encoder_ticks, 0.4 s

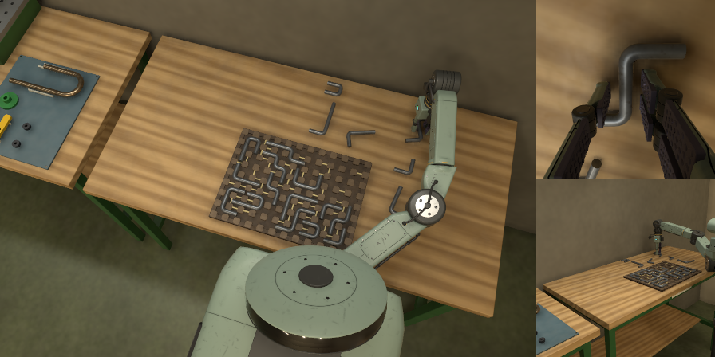R joints 45 102 -85 54 -83 101 -10, 850 -198 26, 0 0 -100, 35 -94 0, 29. Torso joints 579. Base. Camera 8 12 1332, 36 15 -92, 31 -95 -3
2565,3212,1082,2667,1103,3201,1934,29,579,0,0,2048

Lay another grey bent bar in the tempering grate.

2565,3207,1079,2670,1101,3195,1935,29,579,0,0,2048
